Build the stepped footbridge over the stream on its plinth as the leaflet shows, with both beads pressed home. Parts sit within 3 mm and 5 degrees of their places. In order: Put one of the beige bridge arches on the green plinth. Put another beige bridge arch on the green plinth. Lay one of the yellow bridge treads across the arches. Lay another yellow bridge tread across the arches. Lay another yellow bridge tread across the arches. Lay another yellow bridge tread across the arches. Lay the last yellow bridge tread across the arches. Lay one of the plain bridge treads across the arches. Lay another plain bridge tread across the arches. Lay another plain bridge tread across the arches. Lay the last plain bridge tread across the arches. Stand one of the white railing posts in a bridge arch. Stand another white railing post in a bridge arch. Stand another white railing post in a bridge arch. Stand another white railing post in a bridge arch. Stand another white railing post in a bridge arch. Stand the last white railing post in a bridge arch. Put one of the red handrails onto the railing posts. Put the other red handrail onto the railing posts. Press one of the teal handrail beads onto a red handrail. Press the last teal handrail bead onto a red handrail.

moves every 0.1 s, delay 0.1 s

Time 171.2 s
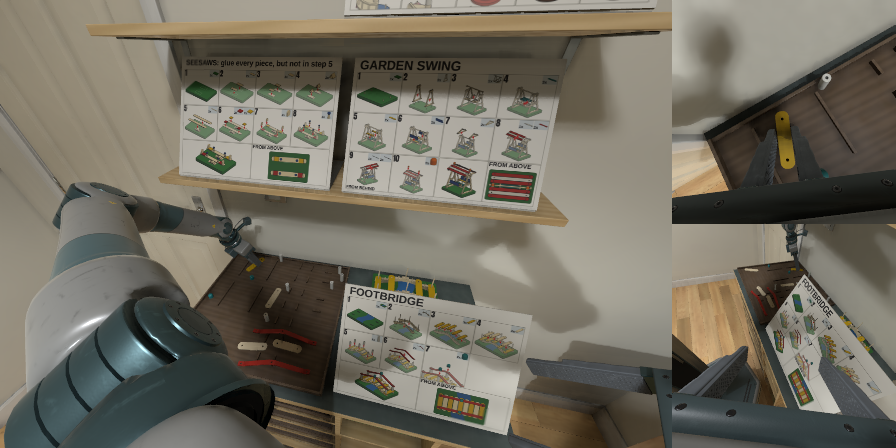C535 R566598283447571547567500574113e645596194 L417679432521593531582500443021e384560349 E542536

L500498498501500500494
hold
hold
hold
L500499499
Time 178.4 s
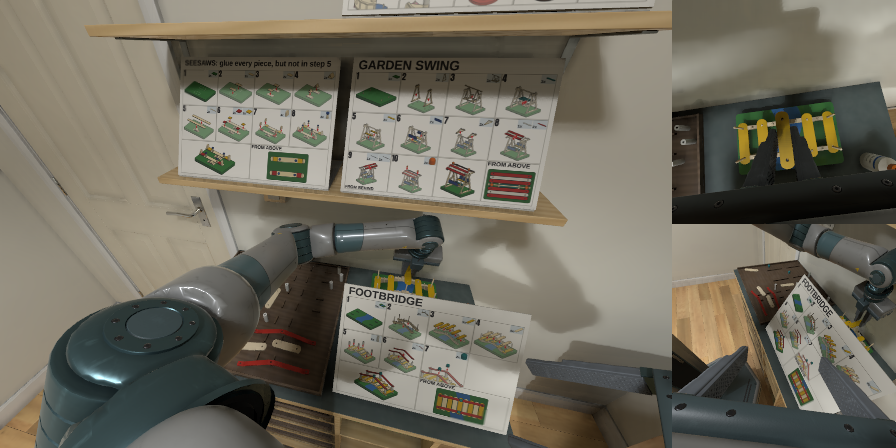C535 R566598282447571547567500574113e644595194 L562651392508593536598500478021e472598368 E542536

hold
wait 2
L499500500
hold
L499501500
L499502500
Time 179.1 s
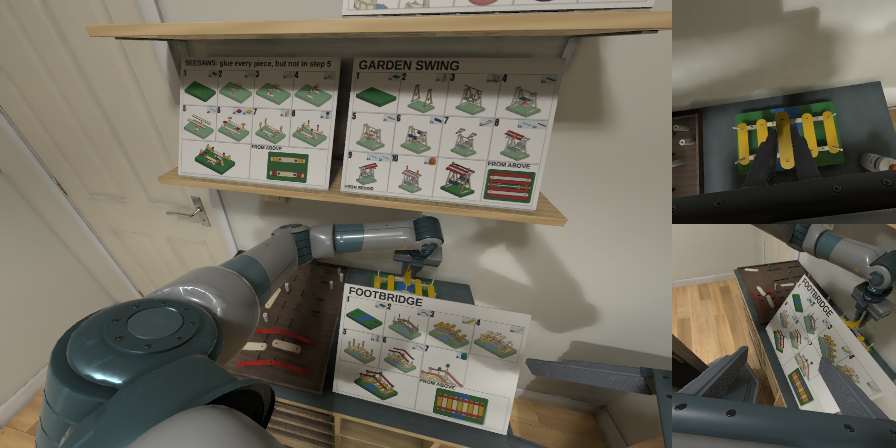C535 R566598282447571547567500574113e644595194 L562652392508593536598500478021e472598368 E542536

L499503499
L500503499
hold
hold
hold
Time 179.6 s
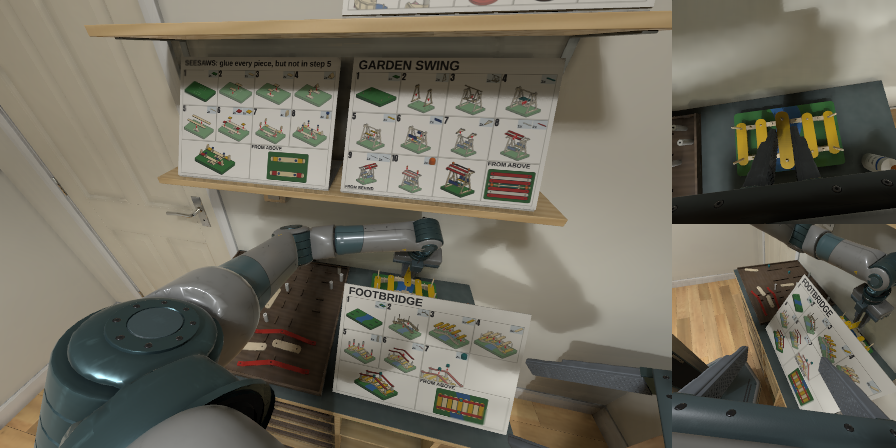C535 R566598282447571547567500574113e644595194 L562653392508593536598500478021e472599368 E542536

L499501499
L499503499
L499506499
L499508500
L499510500
L498511500
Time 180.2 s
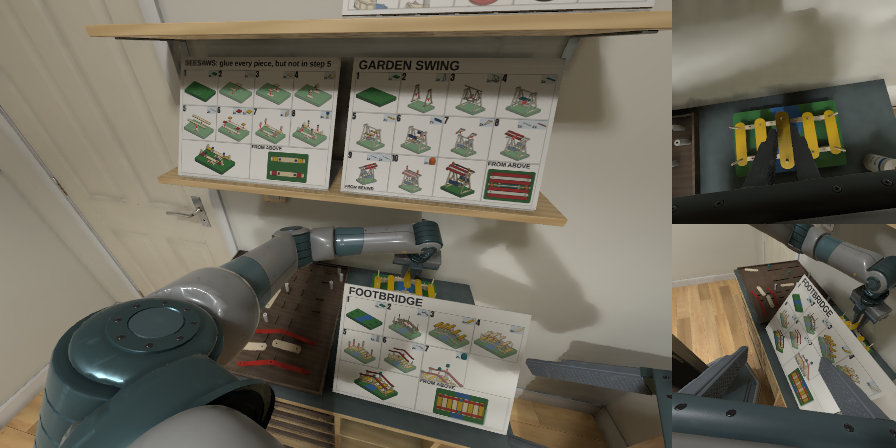C535 R566598282447571547567500574113e644595194 L562656392508593536598500479021e472600367 E542536

L498512500
L498512500
L498512500
L498511500
L499509500
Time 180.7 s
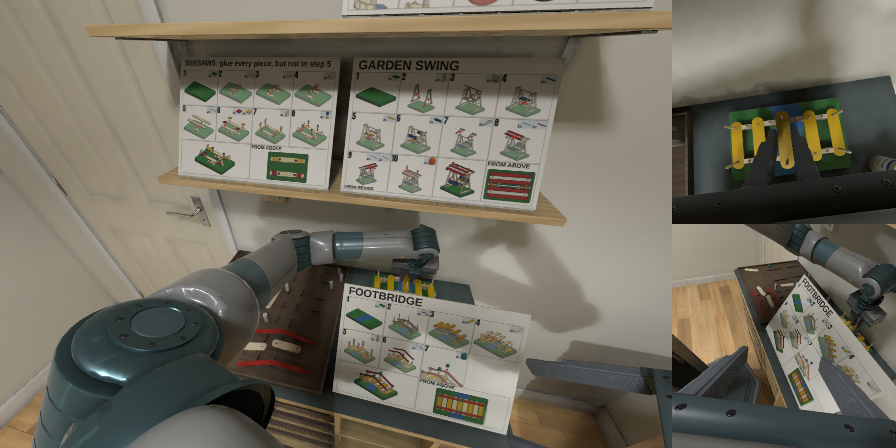C535 R566598282447571547567500574113e644595194 L562661393508593536598500478021e471602367 E542536

L499506500
L499504500
L499503499
hold
hold
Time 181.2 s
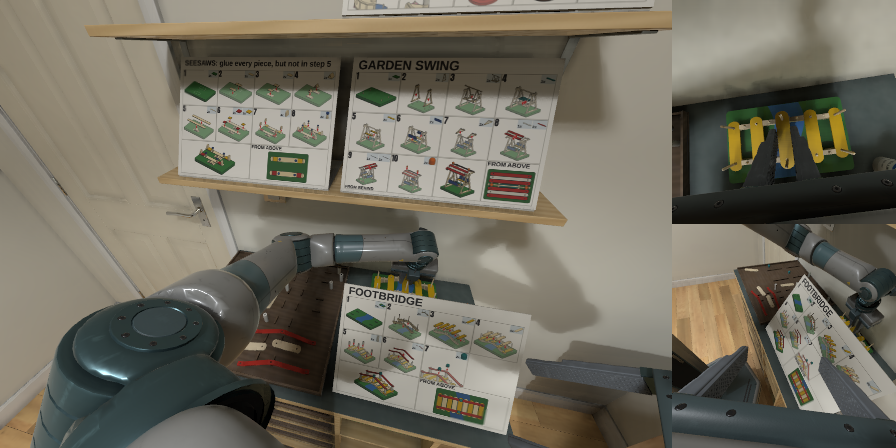C535 R566598282447571547567500574113e644595194 L562663393508593536598500478021e471603366 E542536

hold
L499499499500500500514
L499499500500500500509
L499499500
hold
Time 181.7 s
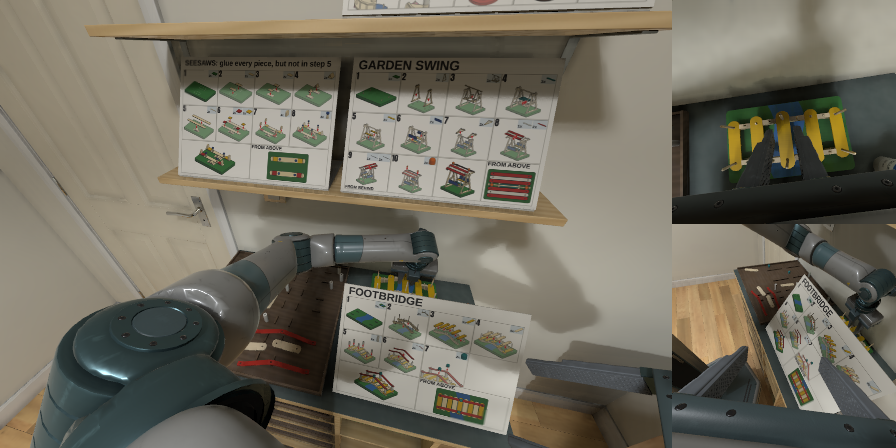C535 R566598282447571547567500574113e644595194 L562664393508593536598500478030e471603366 E542536

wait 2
L499498499
L499491499
L498483499
L493474501
L487470503
L479475505
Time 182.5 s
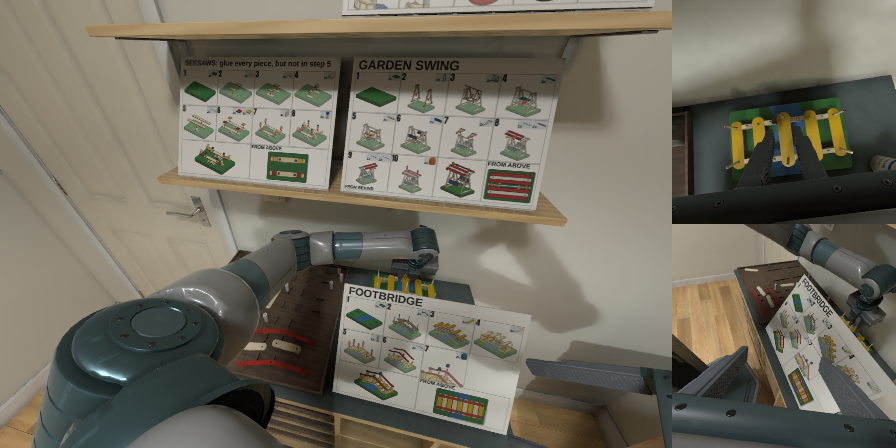C535 R566598282447571547567500574113e644595194 L561660393508593536598500478030e471602367 E542536

L474484505
L478493504
hold
hold
hold
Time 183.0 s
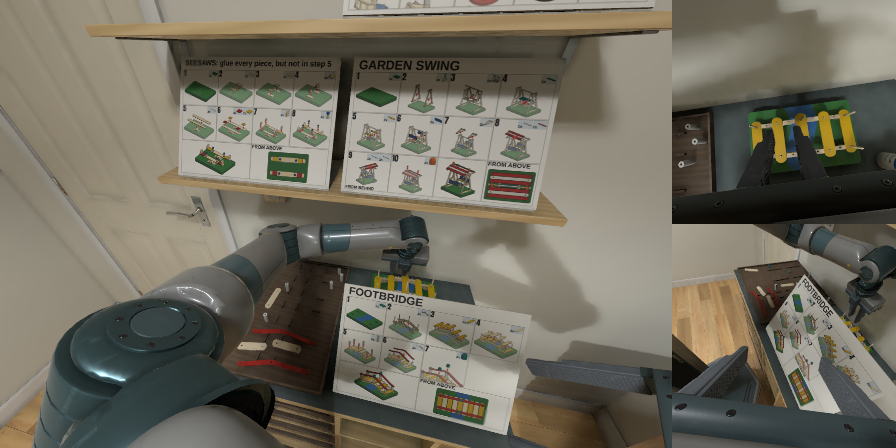C535 R566598282447571547567500574113e645595194 L554653395508593536598500478030e464598369 E542536

hold
hold
L490500500499502500500
L479501501499504501500
L464502501497507501500
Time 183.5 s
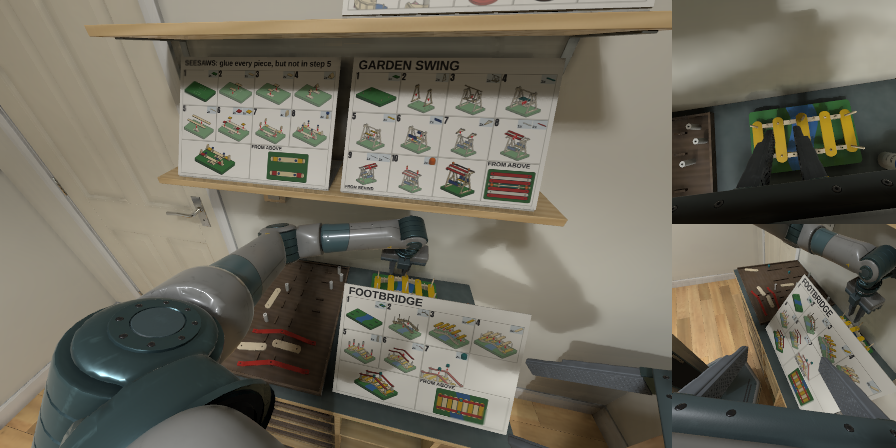C535 R566598282447571547567500574113e644595194 L552653395508593536597500477030e461598369 E542536

L454502501496510501505e451489504
L444503502495513501500
L439505502495516502504
L440506498495519503500
L444506495495522503507
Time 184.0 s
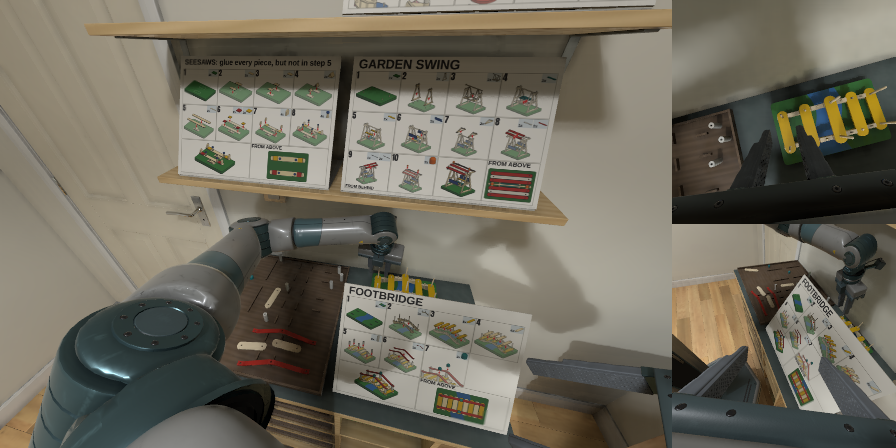C535 R566597282447571547567500574113e645595194 L533655396511595529592501462039e438592370 E542536

L447507492495523504500
L449508492495523504507
L450508491495523504500
L452507490495523504507
L452506490495523503500
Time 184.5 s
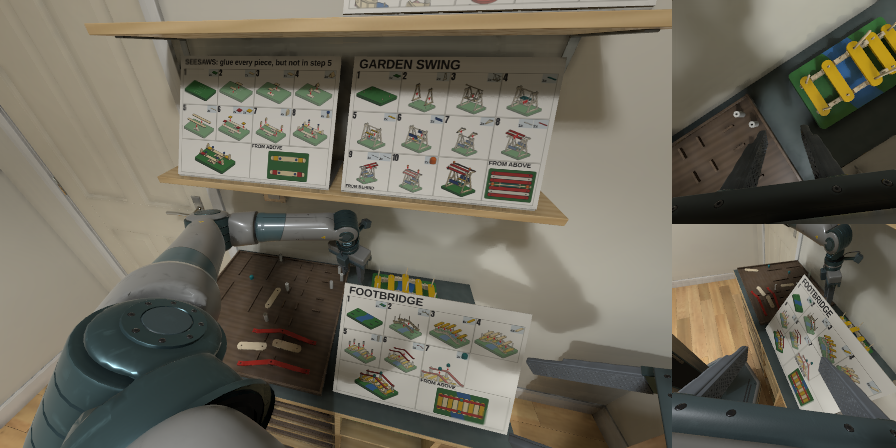C535 R566597283447571547567500574113e645595194 L512658394514597519576502435060e417584366 E542536

L452506490495523504506
L453506492496524504500
L454505492496524504506
L456504494497524504500
L457503495498523504505
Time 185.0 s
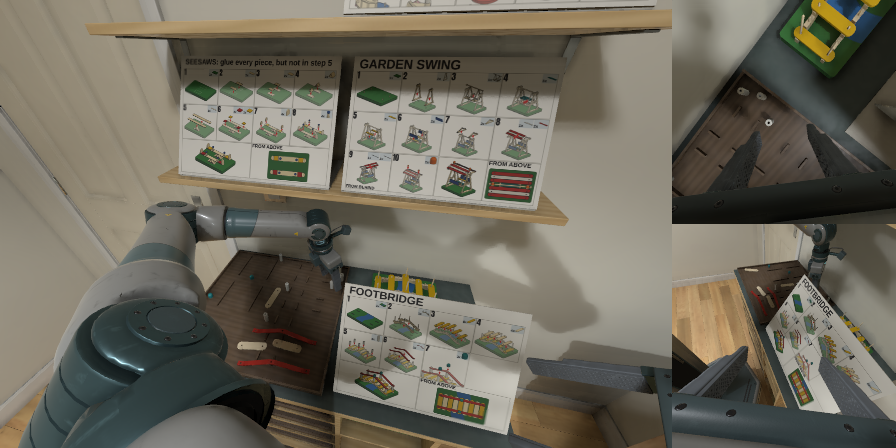C535 R566597283447571547567500574113e645595194 L493661391513599509550501413072e403576361 E542536

L459503495499523504500
L460502495499524505506
L462501494500524505500
L462501495500524505505
L461501495500523505500
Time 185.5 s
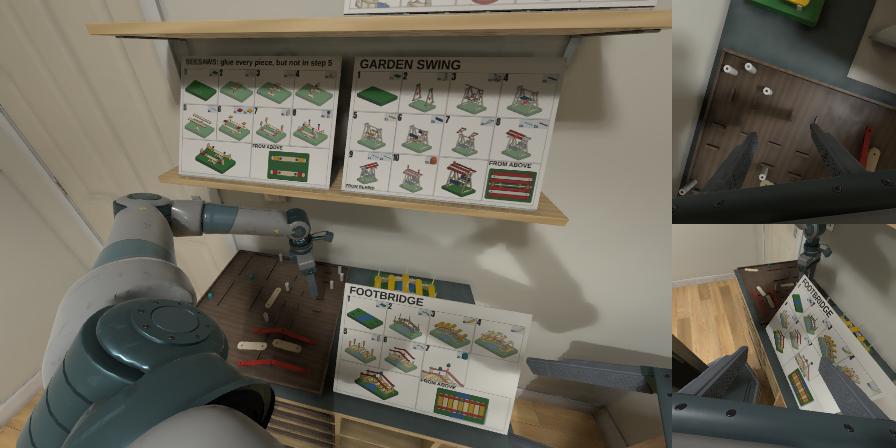C535 R566597283447571547567500574113e645595194 L478662389510599504522501403083e396570358 E542536

L461501495499523505506
L461502495499524505500
L461502495499524505506
L459503495499522504500
L458503496500520504500
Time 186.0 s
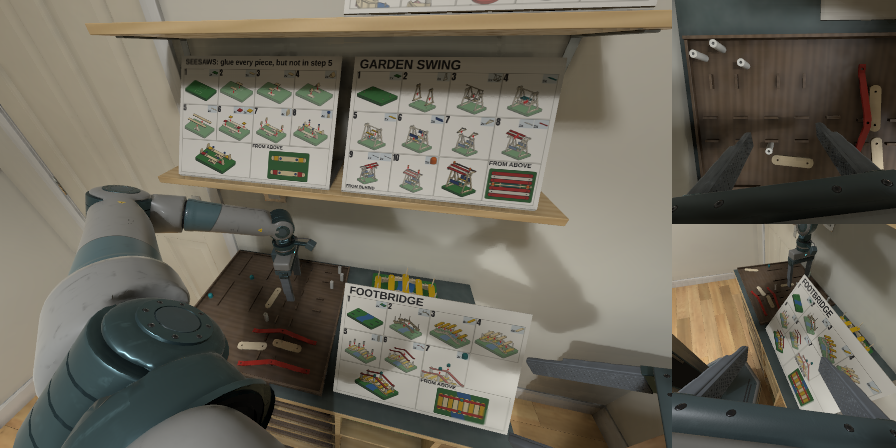C535 R566597283447571547567500574113e645595194 L461664388503600500486501401100e388562353 E542536

L458505498500516503500
L462505499500511502500
L469505501500506501500
L475504502
L485502501
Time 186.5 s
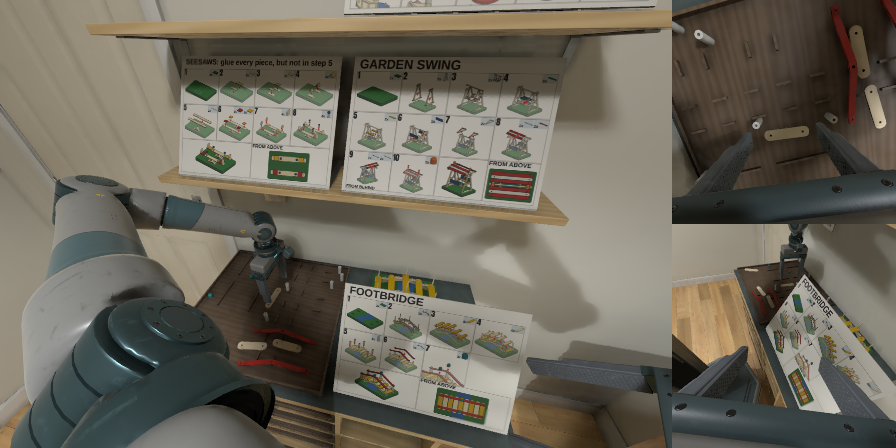C535 R566597283447571547567500574113e645595194 L446666388500600500468500405100e383555349 E542536

L492500500
hold
hold
hold
hold
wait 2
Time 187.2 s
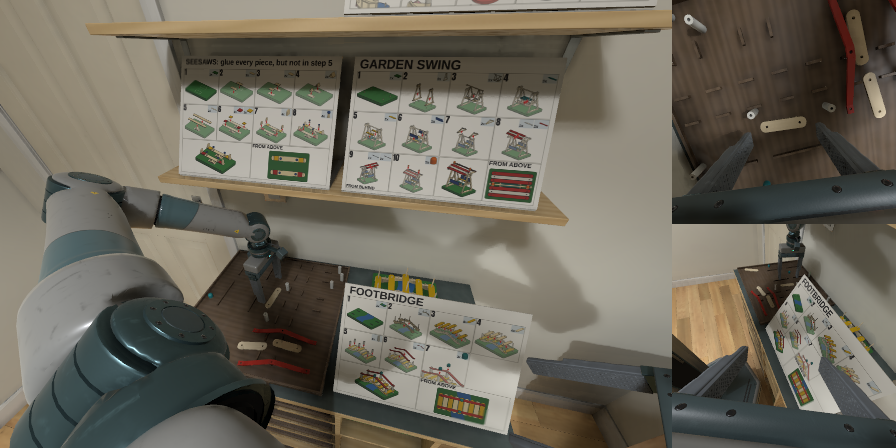C535 R566597283447571547567500574113e645595194 L443667388500600500468500405100e383554348 E542536

L501499498
hold
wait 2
L501506499500500500503
L502514500
L502521500500500500497
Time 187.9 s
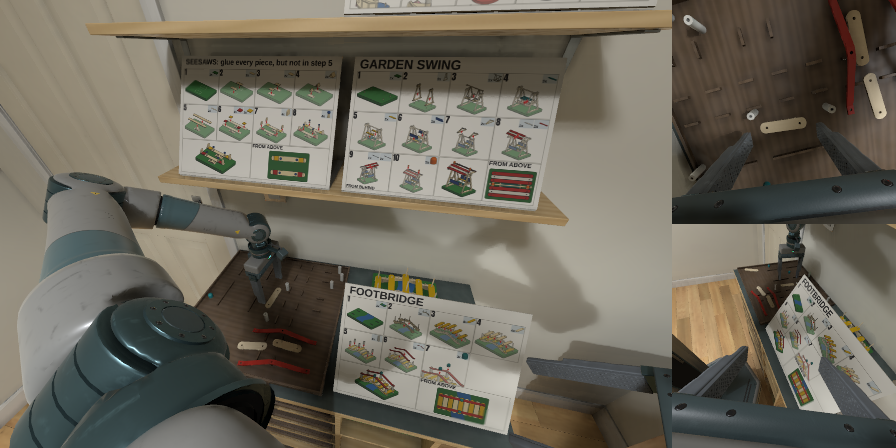C535 R566597283447571547567500574113e645595194 L444668388500600500468500405103e383555349 E542536

L502523500
L501521500
L500517499
L499513499
L500510498
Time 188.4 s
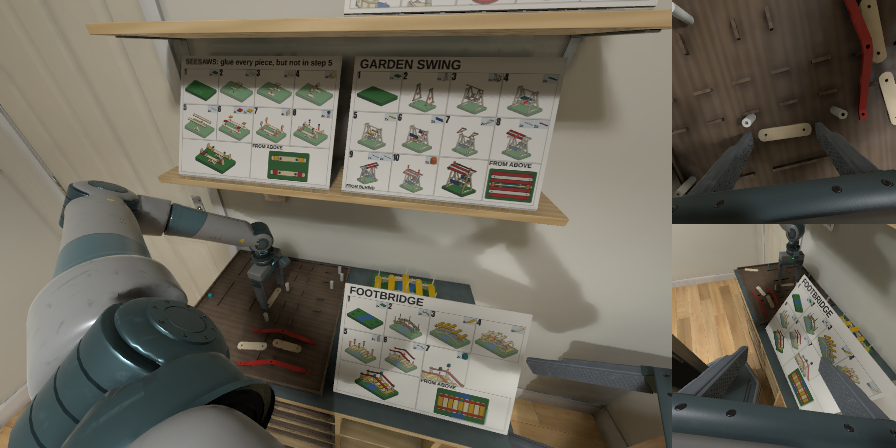C535 R566597283447571547567500574113e645595194 L444676389500600500468500405098e385560350 E542536

L499507499
L499505498
L500503499
hold
hold
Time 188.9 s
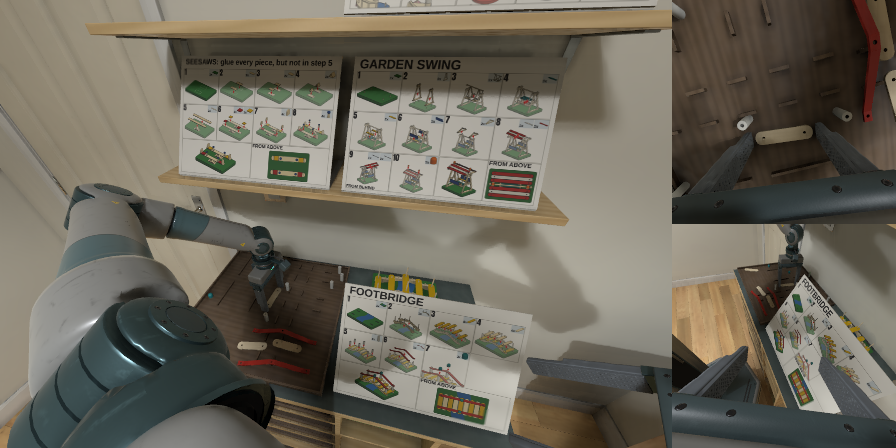C535 R566597283447571547567500574113e645595194 L444679389500600500468500405098e386562351 E542536

hold
L500499498
L500499498500500500495
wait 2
L500499499500500500495
hold
